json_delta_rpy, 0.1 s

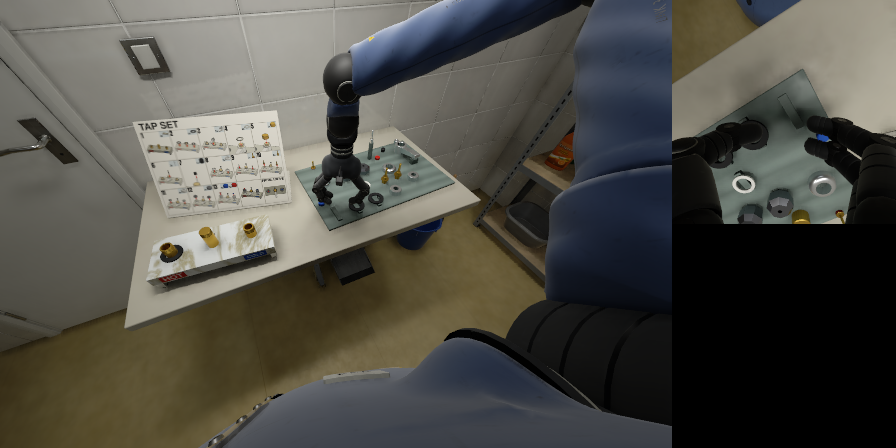R 644 -191 65, 0 1 -100, 42 91 1, 52, tips 0 -38 162, 15 36 163, -15 37 163. Base. Camera 130 -27 591, 62 -18 -77, -28 -96 0

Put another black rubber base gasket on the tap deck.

{"arm": {"position": {"x": 2.0, "y": -15.8, "z": -3.6}}}
